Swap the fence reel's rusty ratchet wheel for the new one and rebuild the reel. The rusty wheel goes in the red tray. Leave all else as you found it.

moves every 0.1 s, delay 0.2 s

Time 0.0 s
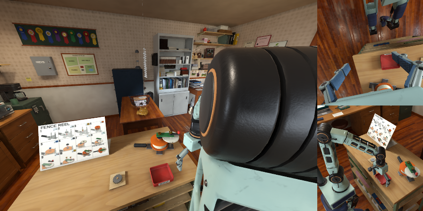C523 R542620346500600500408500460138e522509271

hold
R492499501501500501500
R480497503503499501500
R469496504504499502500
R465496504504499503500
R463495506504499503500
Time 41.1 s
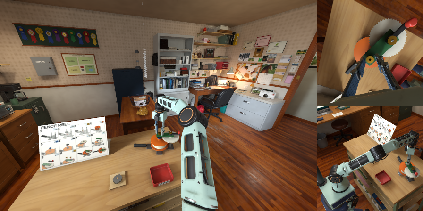C523 R502631425500600500575500434037e534554344

R500499500500551500500
R500500500500551500500
R501500500500551500500
R500500500500551500500
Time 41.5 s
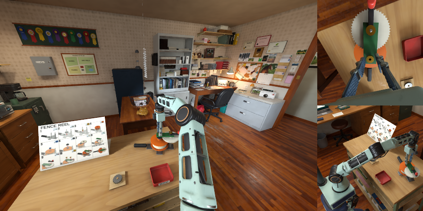C523 R502631425500600500518500402037e531552343

R500499500500552500500e495497498
R500500500500551500500
R501500500500551500500
R500500500500551500500
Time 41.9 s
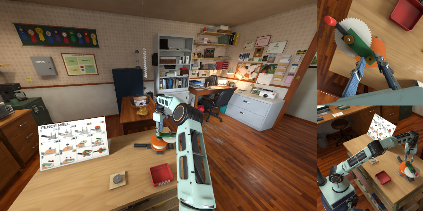C523 R502631426500600500444500417037e528550342

R499500500500551500500
R500500500500551500500
R500500500500551500500
R500500500500551500500
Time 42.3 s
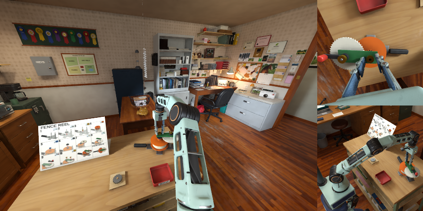C523 R502631426500600500402500479037e524549341

R500500500500550500500e494498499
R500500500500551500500e494498499
R500500500500551500500e492498499
R499500500500551500500e491498499
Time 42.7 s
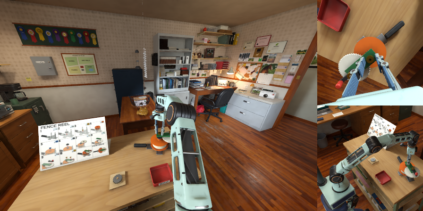C523 R502631425500600500415500553037e521547341

R499500500500551500500e491498498
R501500500500551500500e492499499
R501500500500552500500e492499499
R501500500500551500500
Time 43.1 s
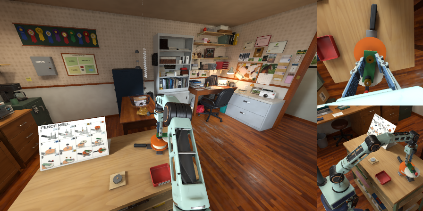C523 R502631425500600500485500599037e516546340

R500500500500550500500
R500500500500551499500
R499500501500547499500
R499500500500530500500
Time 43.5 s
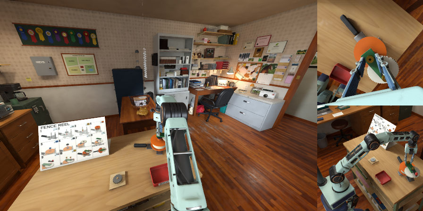C523 R502631425500600500550500587037e513546340

R500500500500511500500
hold
hold
R500500500500500500476
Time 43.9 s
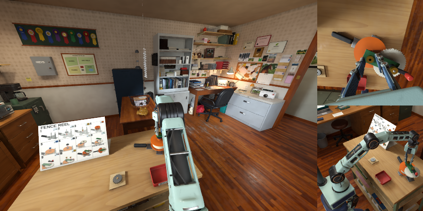C523 R502631426500600500578500563037e510546339

hold
hold
hold
hold
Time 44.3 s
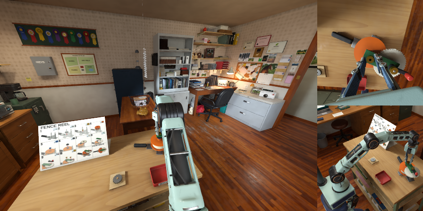C523 R502631426500600500578500563026e510546339

hold
hold
hold
R500500500500478500500
R500500500500457500500
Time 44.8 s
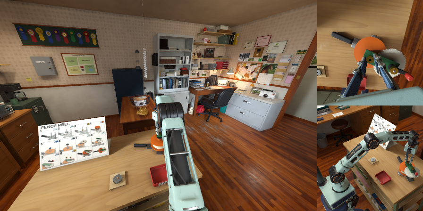C523 R502631426500600500578500563025e510546339

R500500500500449500500
R501500500500449500500
R501500500500449500500e513501501
R501500500500449500500
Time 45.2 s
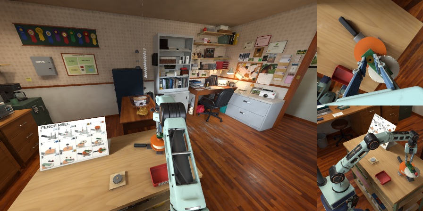C523 R502631426500600500529500596025e513546340

R501499500500449500500
R501499500500449500500
R501499501500449500500
R501499501500449500500
